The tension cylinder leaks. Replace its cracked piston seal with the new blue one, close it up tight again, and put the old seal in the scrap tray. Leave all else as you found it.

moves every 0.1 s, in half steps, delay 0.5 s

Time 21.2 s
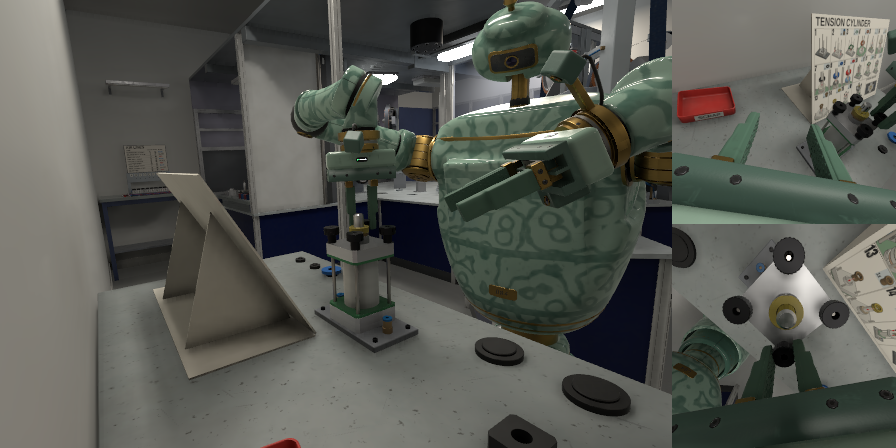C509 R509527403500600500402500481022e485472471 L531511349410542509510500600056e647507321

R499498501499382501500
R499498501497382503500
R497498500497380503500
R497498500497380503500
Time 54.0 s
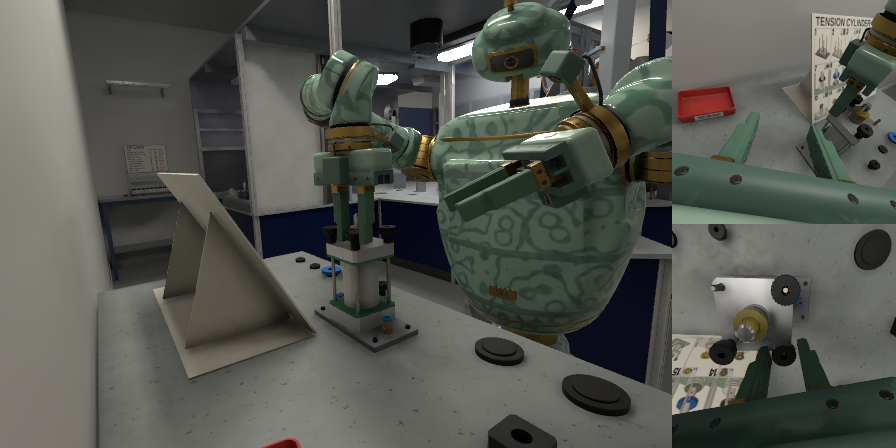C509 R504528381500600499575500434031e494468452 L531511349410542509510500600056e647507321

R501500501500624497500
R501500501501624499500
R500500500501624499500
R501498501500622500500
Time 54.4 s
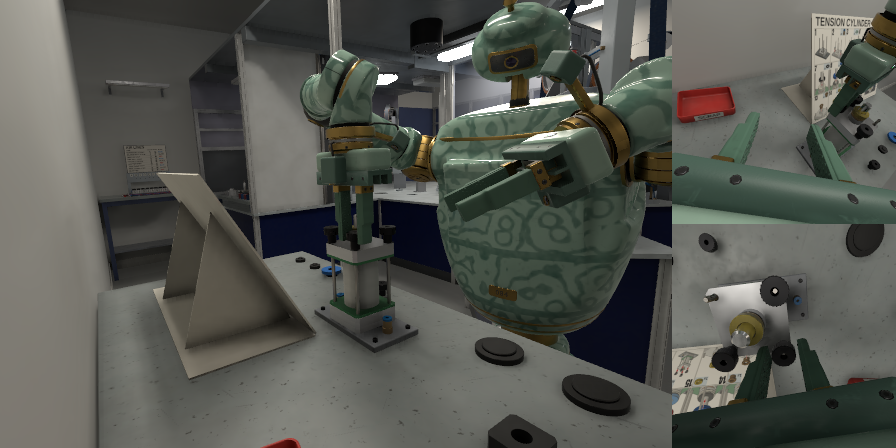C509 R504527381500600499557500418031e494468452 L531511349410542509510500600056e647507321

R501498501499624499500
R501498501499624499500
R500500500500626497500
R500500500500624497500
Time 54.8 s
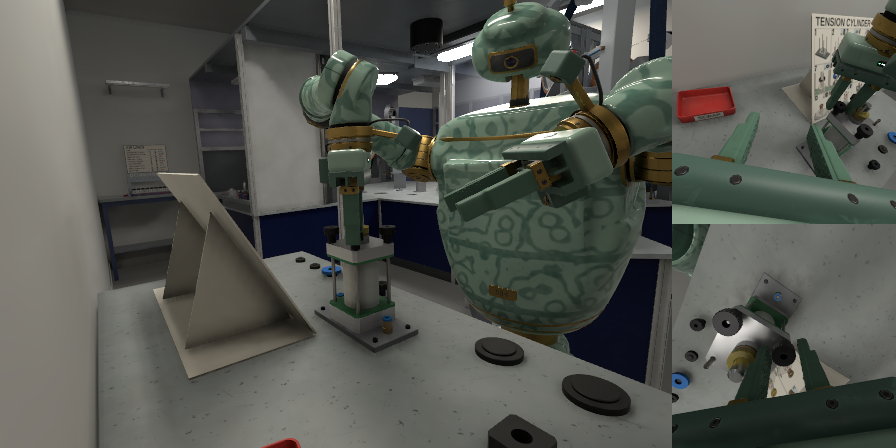C509 R504527381500600499473499404031e494468453 L531511349410542509510500600056e647507321

R501498501501622499500
R500498503501622499500
R501500501501624499500
R500500500500624500500
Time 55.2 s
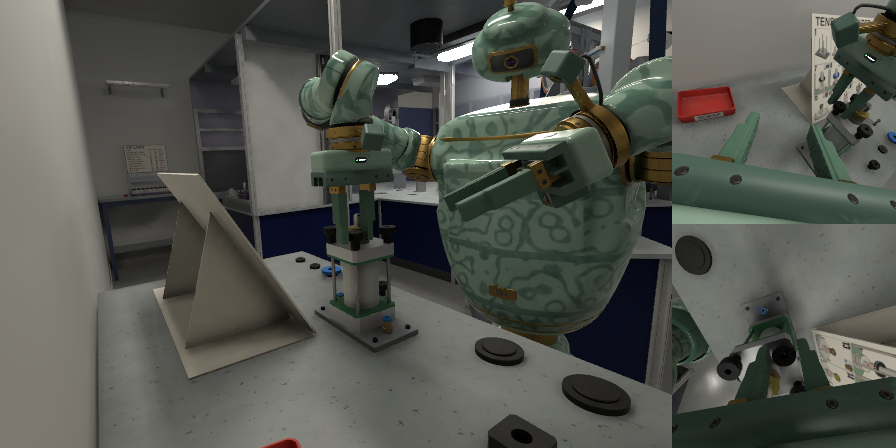C509 R504527381500600499408499461031e493469453 L531511349410542509510500600056e647507321

R500498500500626500500
R501498501500624497500
R501500501500624497500
R501500501501624499500
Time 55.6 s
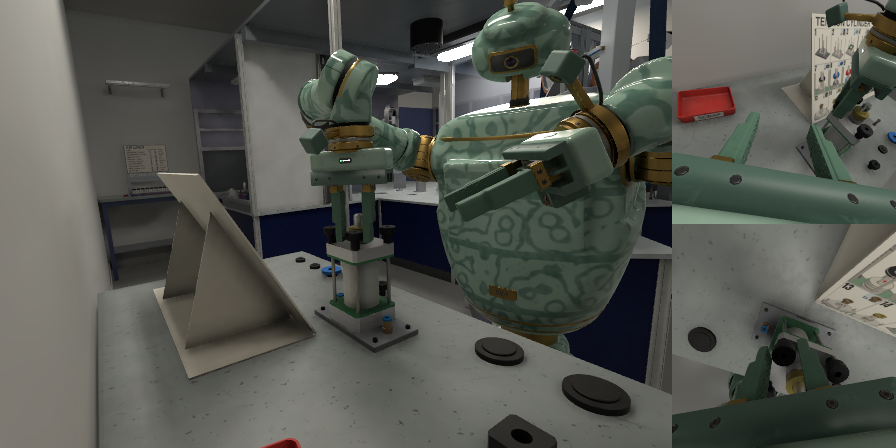C509 R504527381500600499417500556031e493471452 L531511349410542509510500600056e647507321

R501500501501624499500
R501498501501622499500
R499498501500622500500
R500498500499624499500
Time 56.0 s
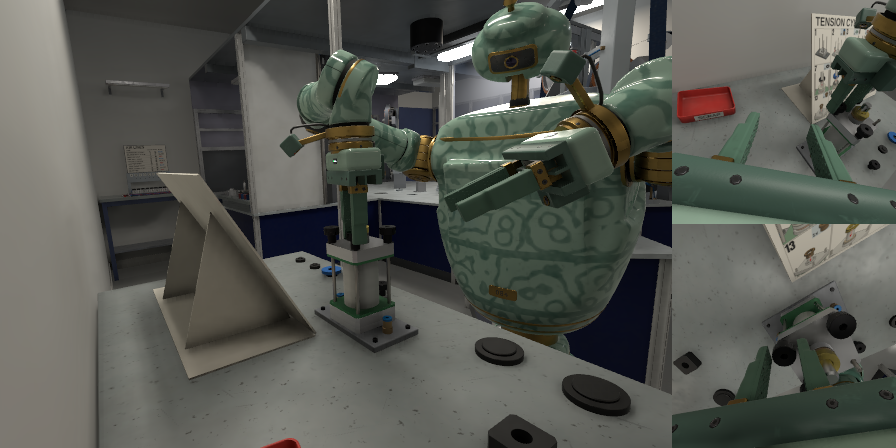C509 R504527381500600499482501598031e492472452 L531511349410542509510500600056e647507321

R501500501500620497500
R501500501500600497500
R501498501501574499469
R501498501500542500500
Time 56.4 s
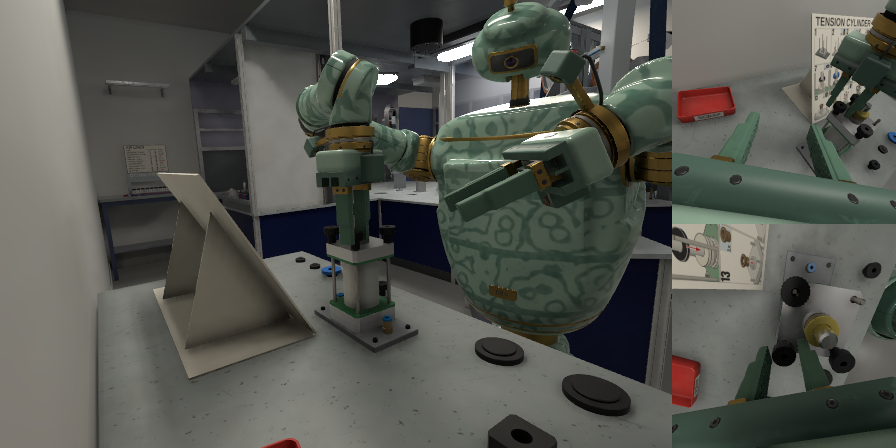C509 R504527381499600499573501569031e491474452 L531511349410542509510500600056e647507321

hold
hold
hold
hold
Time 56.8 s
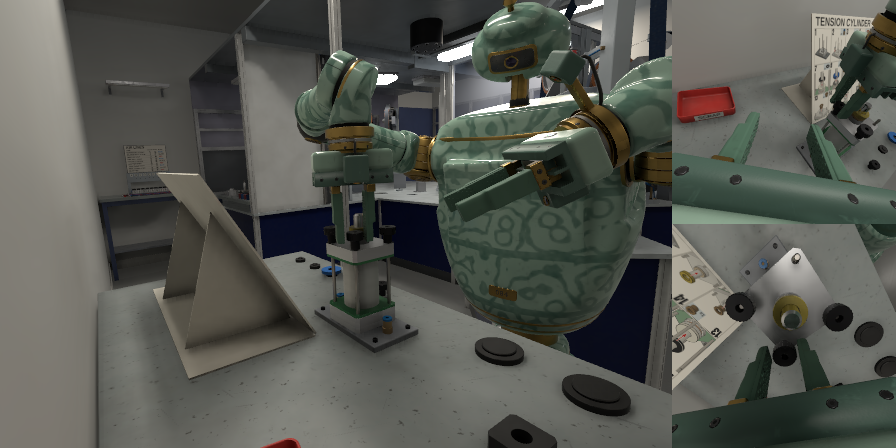C509 R504527381500600499600500503024e491476452 L531511349410542509510500600056e647507321

hold
hold
R499498501
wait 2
R499498501500452500500
R499498501500404500500
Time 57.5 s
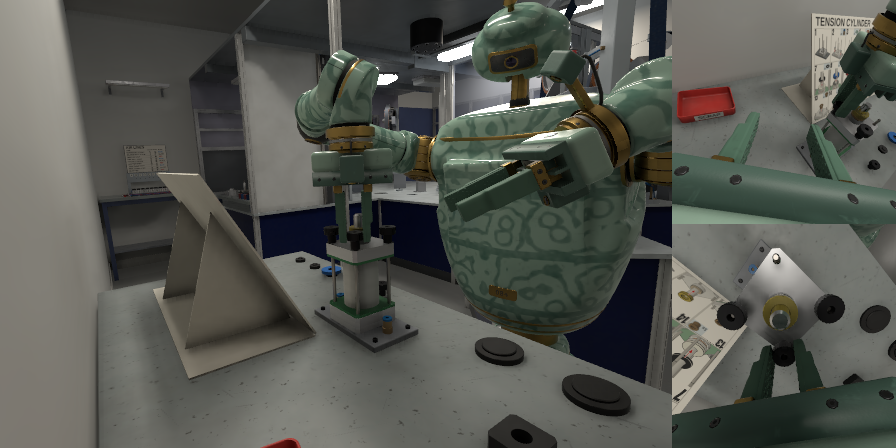C509 R504527381500600499600500497023e490477452 L531511349410542509510500600056e647507321

R499498501500380503500
R499498501500380503500
R499498501500380503500
R499498501498378504500
R499498501497376503500
R500498500497380503500
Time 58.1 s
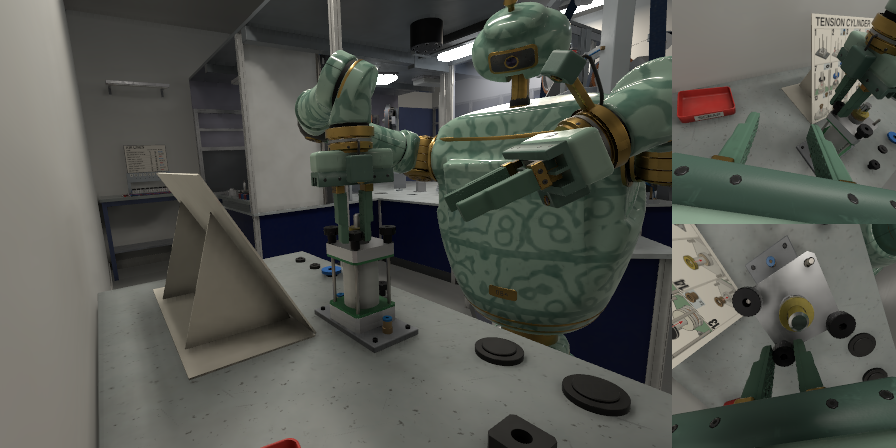C509 R504527381500600499592500539023e491476452 L531511349410542509510500600056e647507321

R500498500499380501500
R501498501500380503500
R501498501497382503500
R500498503497378503500
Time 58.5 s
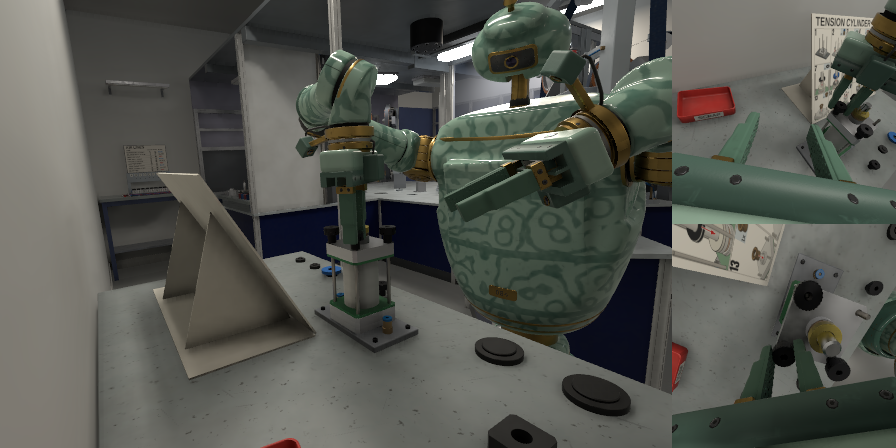C509 R504527381500600499530501595023e492473452 L531511349410542509510500600056e647507321

R500498503499380501500
R500498503499382501500
R500498503499380501500
R500498503497378503500
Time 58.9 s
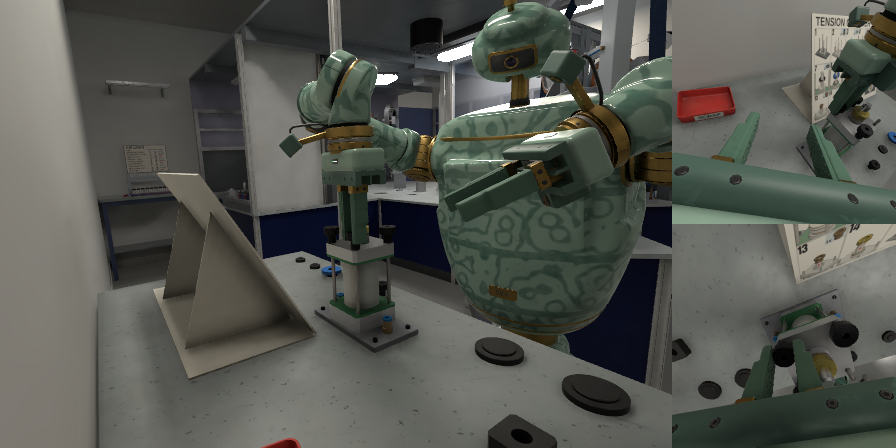C509 R504527381500600499438501579022e493471452 L531511349410542509510500600056e647507321

R500498503497380503500
R497498503500382503500
R497498503500380503500
R497498503498380504500
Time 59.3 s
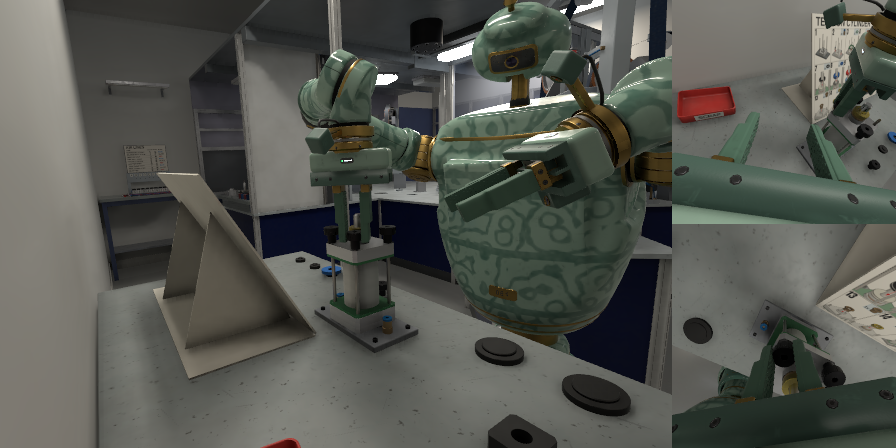C509 R504527381500600499401500515022e493470452 L531511348410542509510500600056e647507321

R497498503498382504500
R497498503498382504500
R497498503498382504500
R496498501497382503500
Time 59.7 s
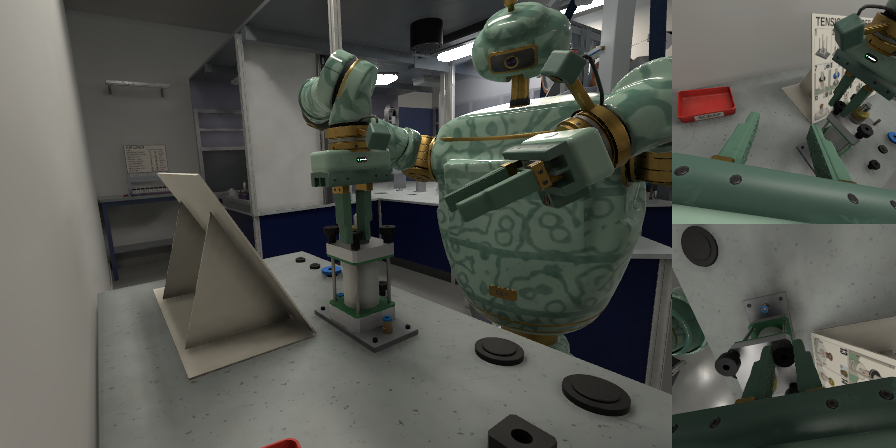C509 R504527381501600499425500434022e493469453 L531511349410542509510500600056e647507321

R497498500497382503500
R497498500497388503500
R497498500497428503500
R497498500499470501510
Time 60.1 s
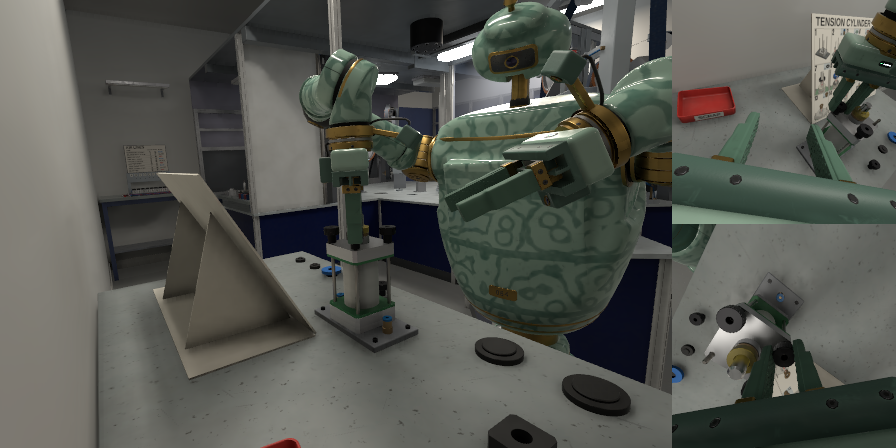C509 R504527381500600499502499400022e494468452 L531511349410542509510500600056e647507321

R497498500499496501509
hold
hold
R501498501500508500500
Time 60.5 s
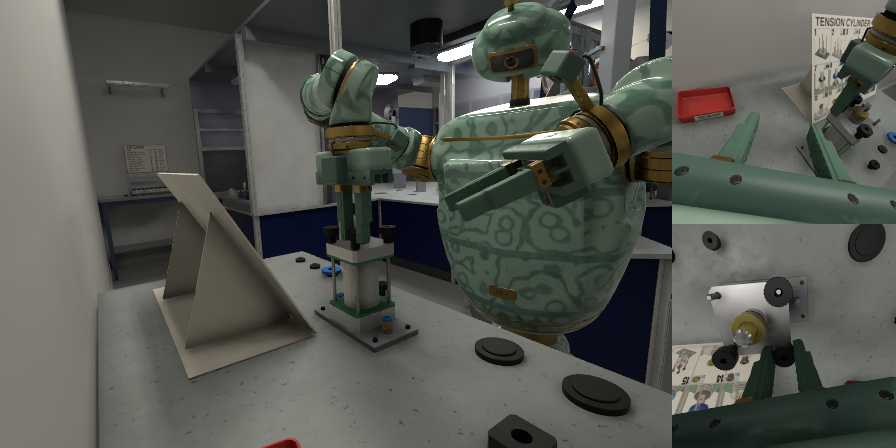C509 R504527381500600499575500434022e494467453 L531511349410542509510500600056e647507321

R501498501500550500500
R500498500499596499500
R500500500500620497500
R501500501500624497500
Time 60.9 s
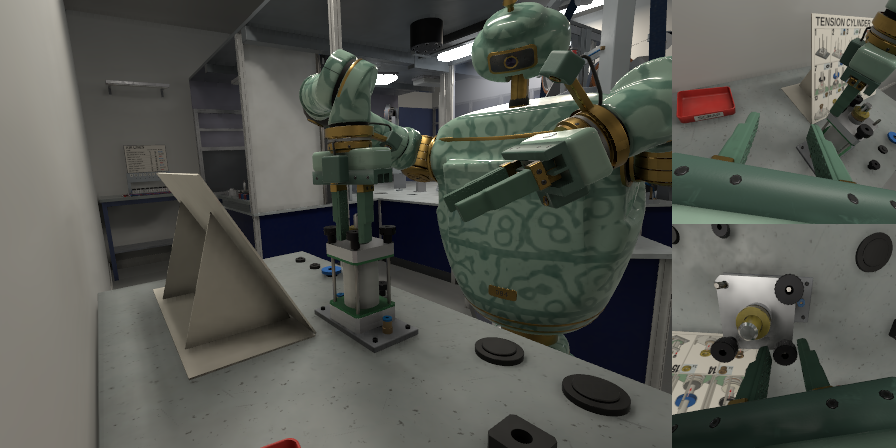C509 R504527381500600499577500436031e494467453 L531511349410542509510500600056e647507321

R501500501501626499500
R501498501501624499500
R501498501501624499500
R501500501499624499500
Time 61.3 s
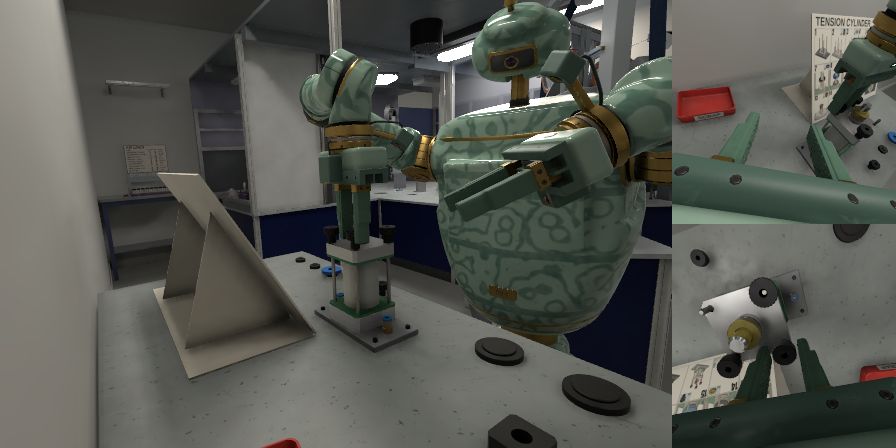C509 R504527381500600499531499405031e494468453 L531511349410542509510500600056e647507321

R500500500499624499500
R500498500500624500500
R501498501501624499500
R501498501500624497500
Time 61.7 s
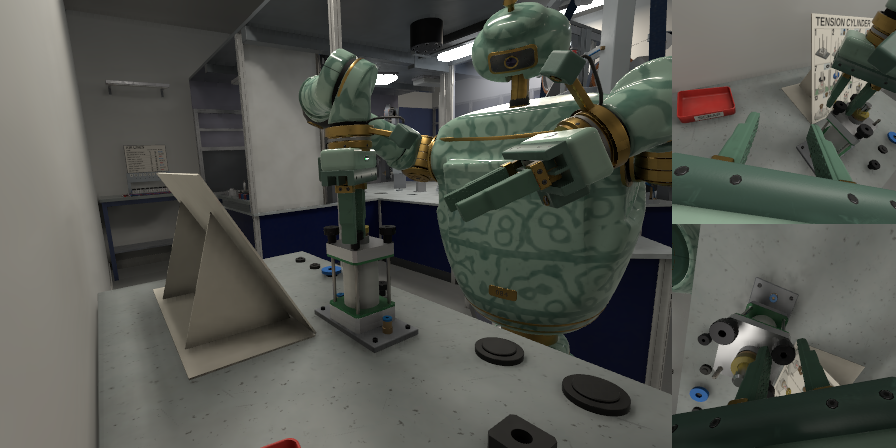C509 R504527381500600499445499417031e494469453 L531511349410542509510500600056e647507321

R501500501500626497500
R500500500501626499500
R501500501501626499500
R501498501500624500500
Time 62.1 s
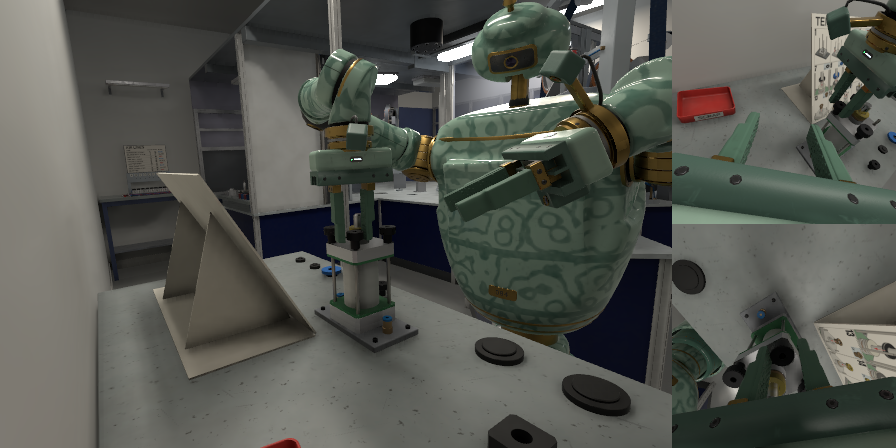C509 R504527381499600499402499480031e493470453 L531511349410542509510500600056e647507321

R501498501500622500500
R500498500500622497500
R500500500500626497500
R500500503501626499500
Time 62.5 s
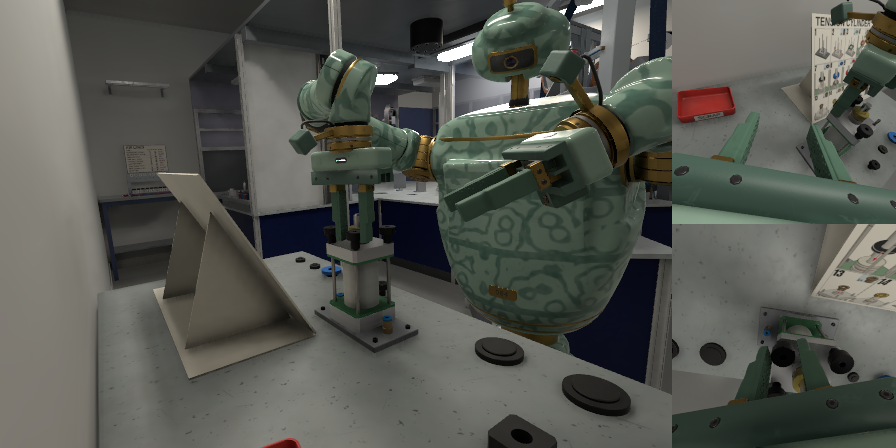C509 R504527381500600499432501573031e493471452 L531511349410542509510500600056e647507321

R501498501501624499500e499502501
R500498500501624499500
R500498500500624497500
R501498501500622497500
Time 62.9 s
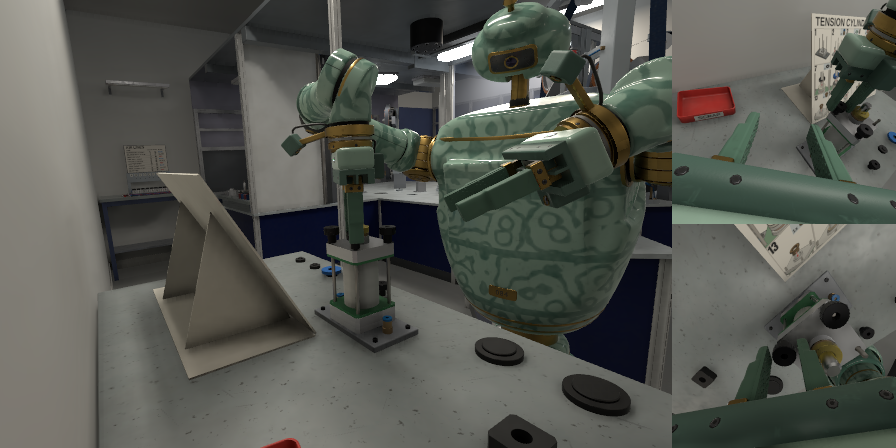C509 R504527381500600498514502599031e492473453 L531511349410542509510500600056e647507321

R503500503501602499500
R501500501500574500469
R500500500500540500500
hold
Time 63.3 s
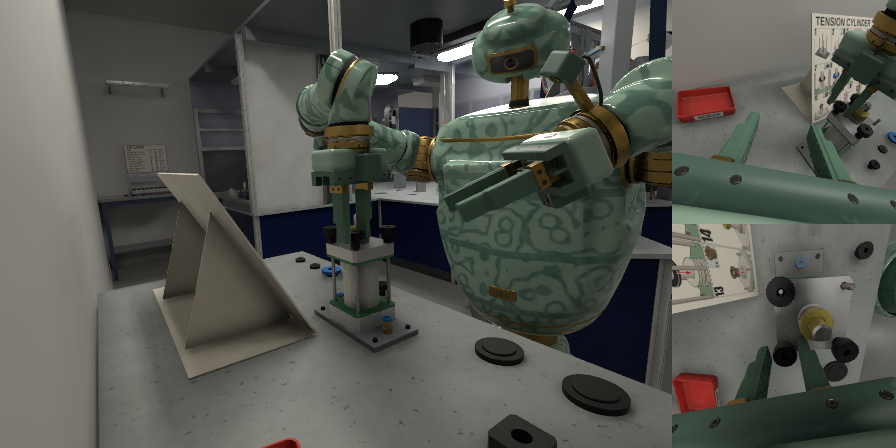C509 R504527381500600499580501560031e492474452 L531511349410542509510500600056e647508321

hold
hold
hold
R499498501500452500500
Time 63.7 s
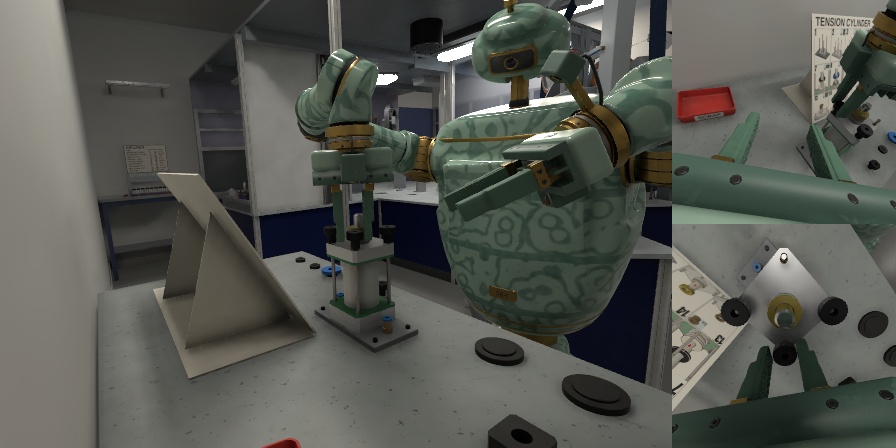C509 R504527381500600499600500499023e491475452 L531511349410542509510500600056e647508321

R499498501499404501500
R499498501500380503500
R499498501500378503500
R499498501500378503500
R499498501498380504500
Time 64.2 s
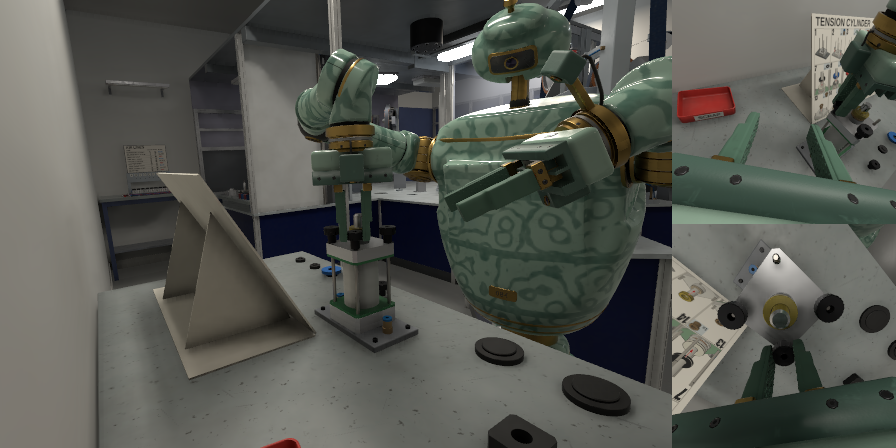C509 R504527381500600499600500508022e491475452 L531511349410542509510500600056e647508321

R499498501497378503500
R499498501497380503500
R499498501497380503500
R499498501497380503500
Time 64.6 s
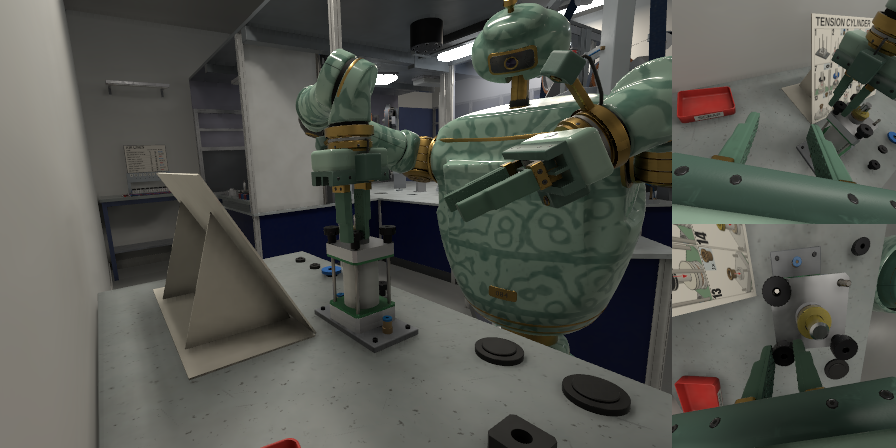C509 R504527381501600499559500580022e492473452 L531511349410542509510500600056e647508321

R499498501497380503500
R499498501497380503500
R499498501497380503500
R499498501497380503500
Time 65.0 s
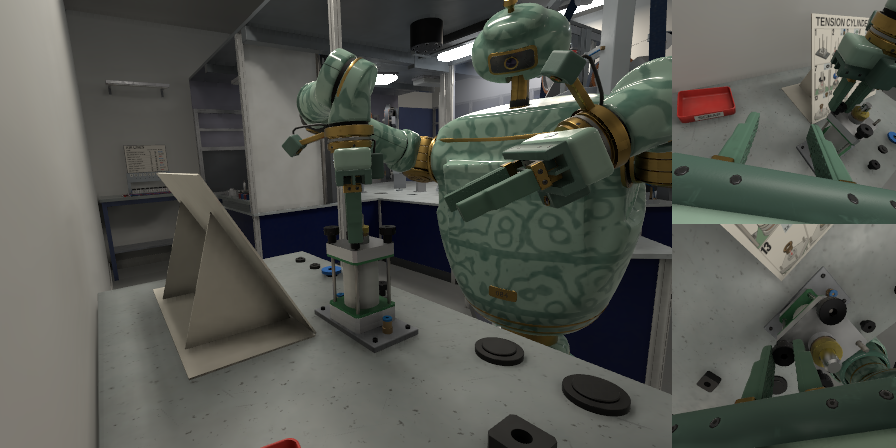C509 R504527381501600500477500597022e492472452 L531511349410542509510500600056e647508321

R499498501497378503500
R499500501499380501500
R499500501499382501500
R499500501499380501500
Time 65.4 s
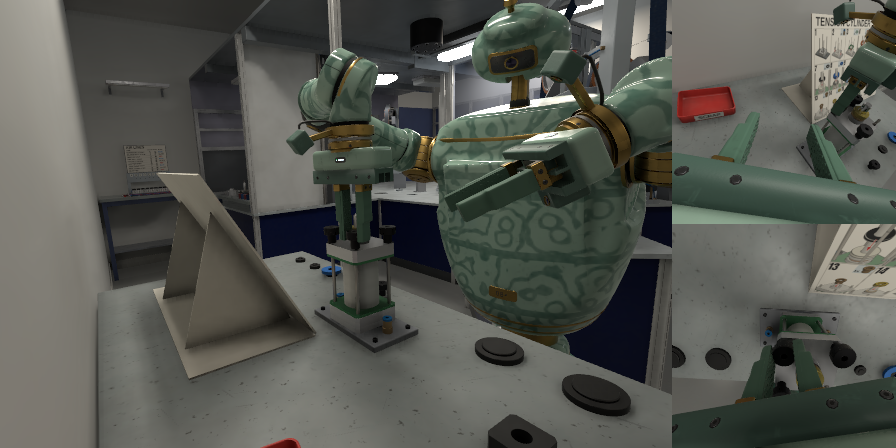C509 R504527381500600500411500546022e493470452 L531511349410542509510500600056e647508321

R499498501497380503500
R499498501497380503500
R499500501498380504500
R499500501498380504500
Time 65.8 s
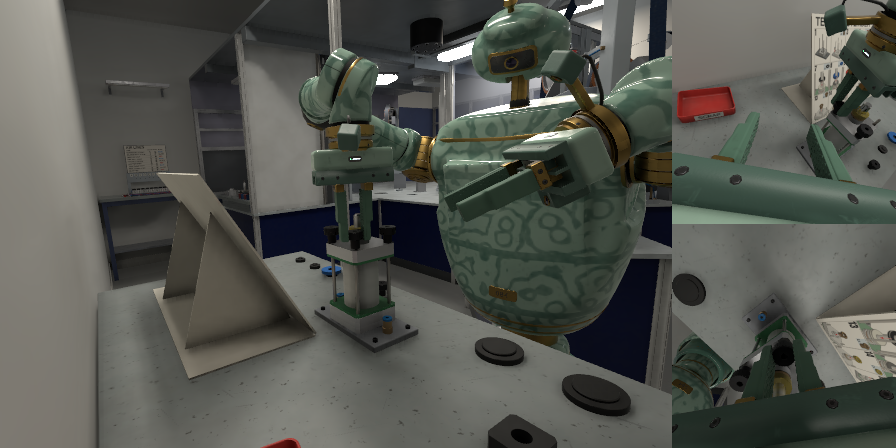C509 R504527381500600499408500461022e494469452 L531511349410542509510500600056e647508321

R499500501497380503500
R499500501499380501500
R499500501497380503500
R499500501497388503500
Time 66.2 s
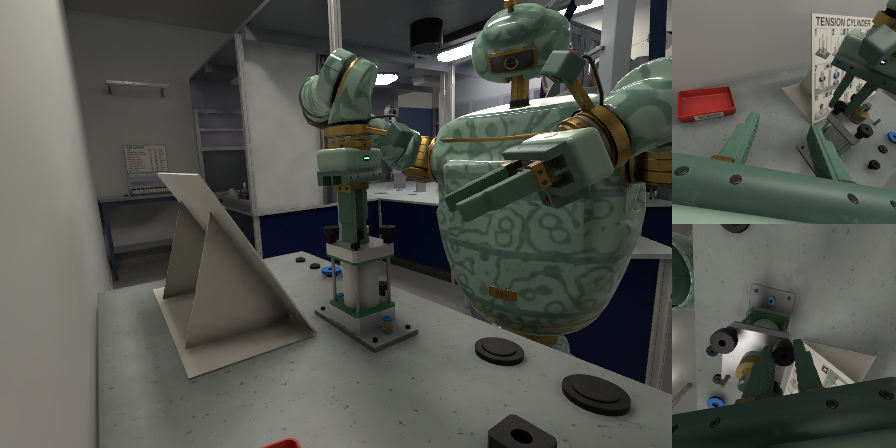C509 R504527381500600499469499405022e494468453 L531511349410542509510500600056e647508321

R499500501499430501500
R499500501499474501510
R499500501499496501509
hold
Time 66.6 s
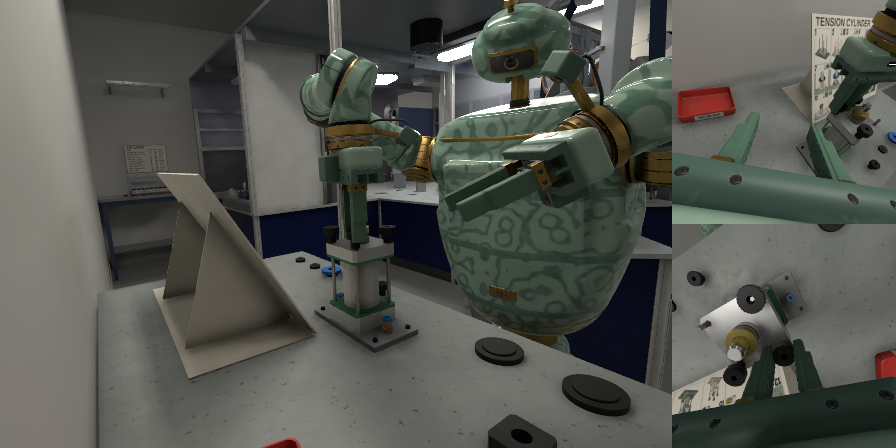C509 R504527381500600499553499415022e494468453 L531511349410542509510500600056e647508321

hold
R501498499500508500500
R500498500500550500500
R501498501501596499500
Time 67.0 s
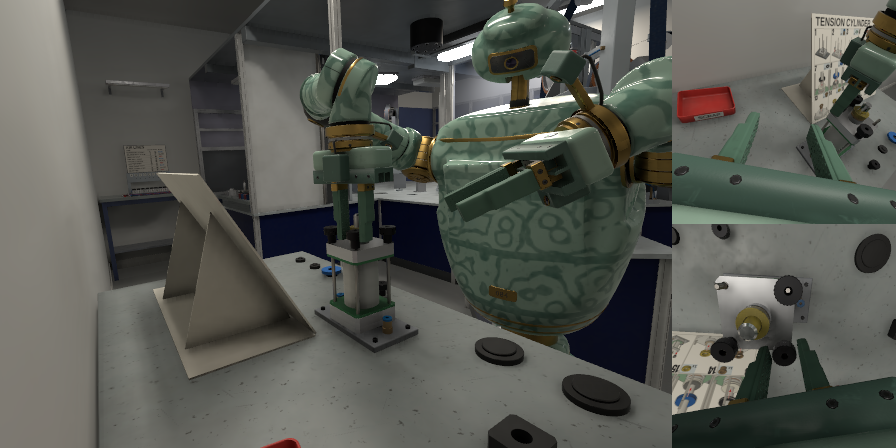C509 R504527381500600499577499436031e494467453 L531511349410542509510500600056e647508321

R501498501500620497500
R501500501499622499500
R501500501500626500500
R501498501501624499500
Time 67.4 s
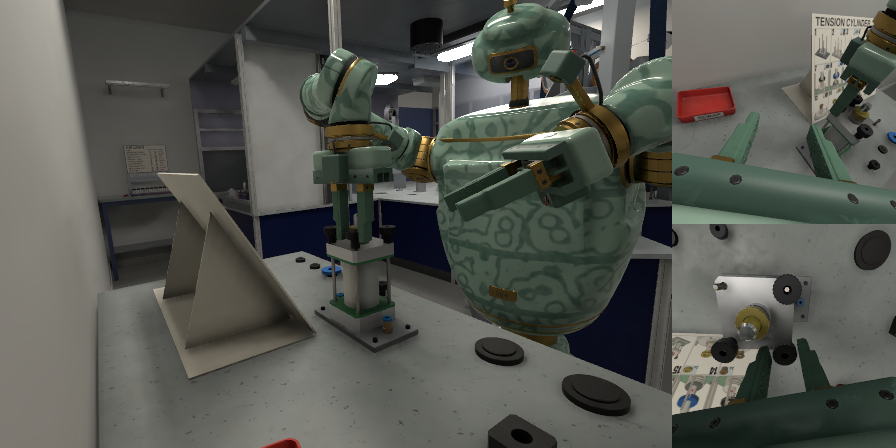C509 R504527381499600499567499426031e494467453 L531511349410542509510500600056e647508321

R500498500500626497500
R500500500499626499500
R501500501499626499500
R501498501500624497500
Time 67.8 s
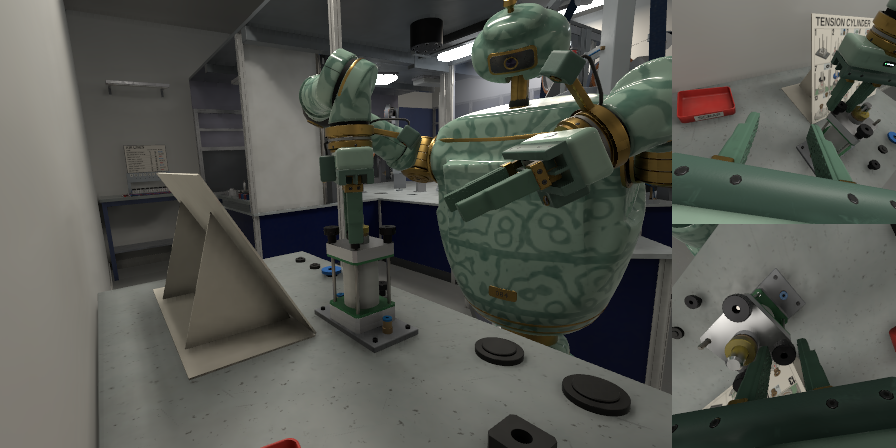C509 R504527381499600499487499401031e494468453 L531511349410542509510500600056e647508321

R501498501500624497500
R500500500501624499500
R501500501501624499500
R501498501501624499500
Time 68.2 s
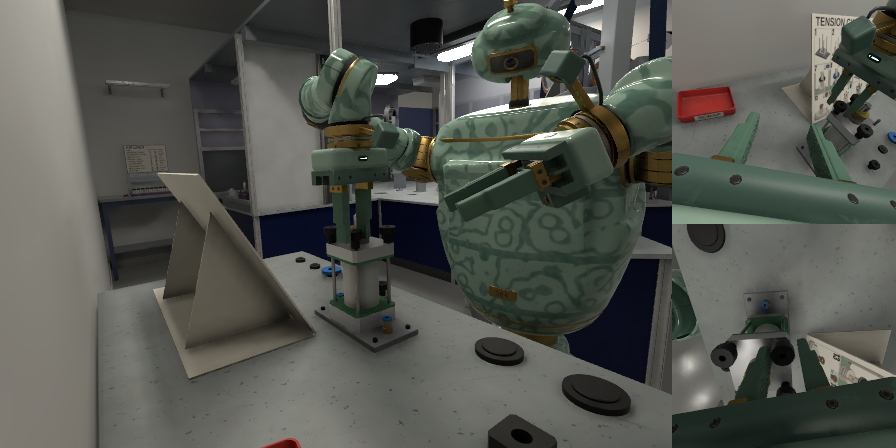C509 R504527381499600499414499449031e493469453 L531511349410542509510500600056e647508321

R501498501500626500500
R500498500500626500500
R500500500500624497500
R501500501500622497500
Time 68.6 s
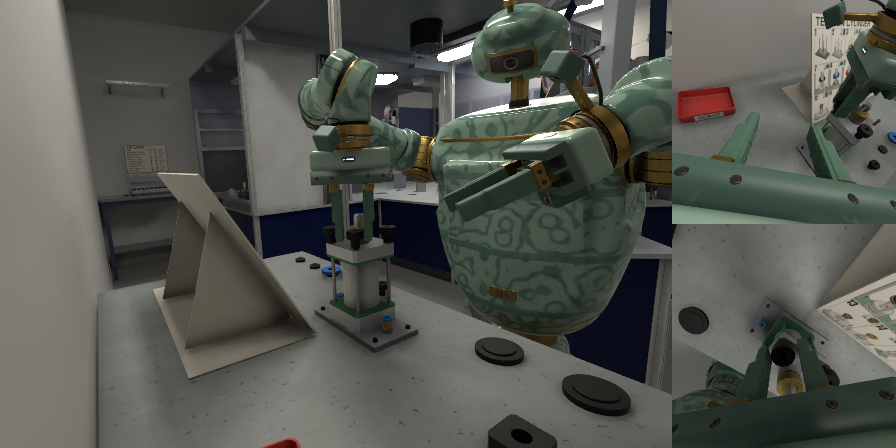C509 R504527381500600499406500535031e493470453 L531511349410542509510500600056e647508321

R501500501501622499500
R500498503501622499500e500500503
R501498501501624499500
R501498501501624499500
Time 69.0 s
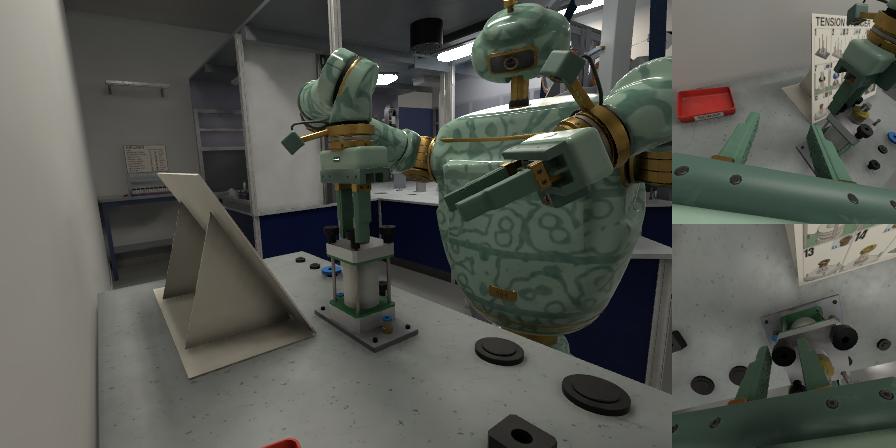C509 R504527381500600499470501595031e492472452 L531511349410542509510500600056e647508321

R500500500500626497500
R500500500499622499500
R501500501500600500500
R501498501501574499469
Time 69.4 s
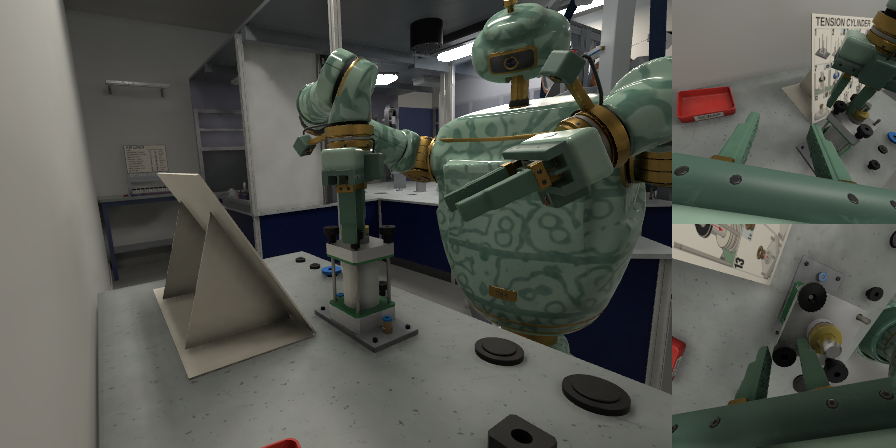C509 R504527381500600499545501589031e492473452 L531511349410542509510500600056e647508321

R501498501500540500500
R499498501500514500500
hold
hold
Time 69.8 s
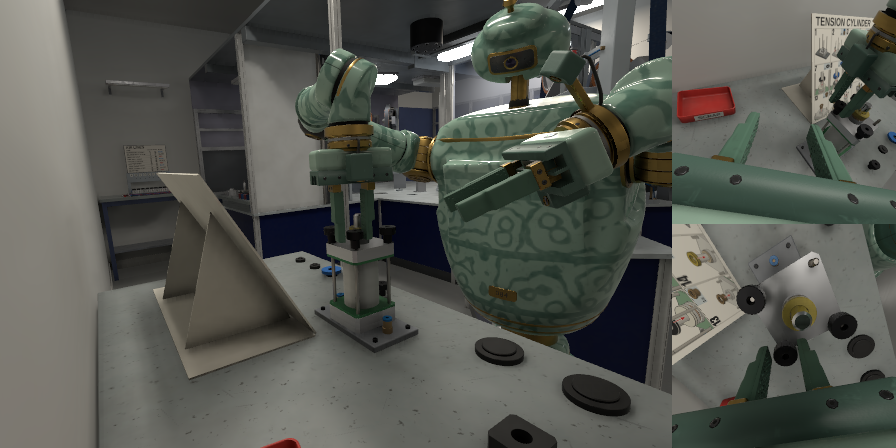C509 R504527381499600499599501515031e491475452 L531511349410542509510500600056e647508321

hold
R500498500500452500500
R499498501499404501500
R499498501499380501500
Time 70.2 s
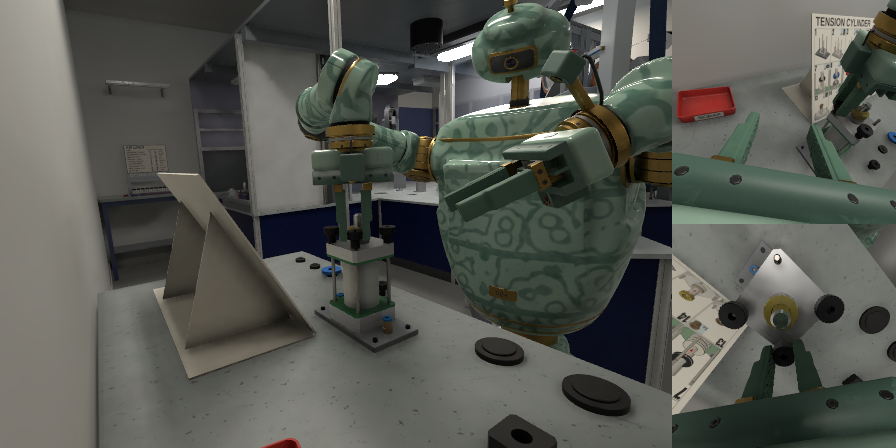C509 R504527381500600499600500497022e491475452 L531511349410542509510500600056e647508321

R499498501499378501500
R500498500500380503500
R500498500498382504500
R500498500497382503500
R499498501497380503500
